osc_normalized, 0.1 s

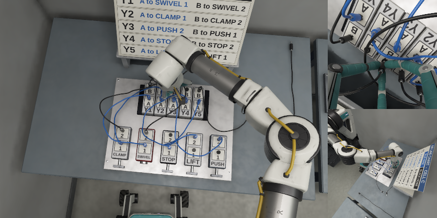R 650 -94 84, 19 -13 -97, 3 99 -13, 8, tips 0 -10 198, 10 6 199, -8 4 198. Base. Camera 310 -67 1083, 24 1 -97, 2 -100 -1

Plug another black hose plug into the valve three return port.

[-0.003, 0.000, -0.002, 0.000, 0.000, 0.000, 1.00, 0.000, 0.000, 0.000, 0.000, 0.000, 0.000, 0.000, 0.000, 0.000, 0.000, 0.000, 0.000]
